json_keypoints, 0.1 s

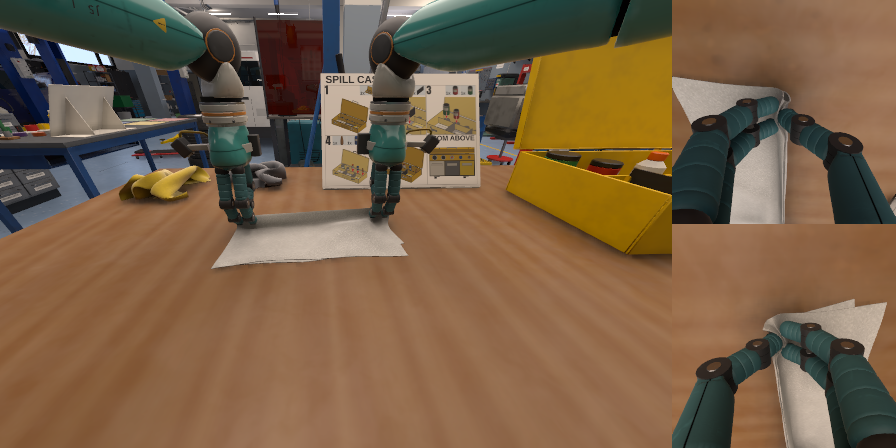R 575 -80 882, 0 0 -100, -100 -7 0, 0, tips 0 -9 145, 12 4 146, -12 4 146. L 557 160 882, 0 0 -100, 100 7 0, 0, tips 0 3 145, 12 -13 147, -12 -12 147. Base. Head 0 30. Camera 199 0 1067, 87 0 -50, 0 -100 0
{"right": {"points": [575.2, -80.4, 1002.4, 584.8, -79.3, 882.4, 564.9, -80.8, 882.5], "thumb": [0.0, -9.4, 145.2], "index": [11.5, 4.5, 146.3], "middle": [-11.5, 4.3, 146.3]}, "left": {"points": [557.7, 159.9, 1002.2, 567.4, 160.6, 882.2, 547.5, 159.1, 882.2], "thumb": [0.0, 3.0, 144.9], "index": [11.5, -12.5, 146.6], "middle": [-11.5, -11.7, 146.9]}, "base": [0.0, 0.0, 0.000], "head": [0.000, 0.523]}

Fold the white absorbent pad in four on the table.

{"right": {"points": [582.1, -80.3, 997.0, 592.3, -79.5, 877.1, 572.3, -80.9, 877.0], "thumb": [0.0, 6.9, 137.2], "index": [11.5, -7.4, 141.2], "middle": [-11.5, -6.9, 140.1]}, "left": {"points": [563.8, 160.8, 995.8, 573.9, 162.1, 875.8, 554.0, 160.6, 875.8], "thumb": [0.0, -11.1, 136.6], "index": [11.5, -0.3, 141.7], "middle": [-11.5, 2.2, 141.1]}, "base": [0.0, -0.2, 0.000]}
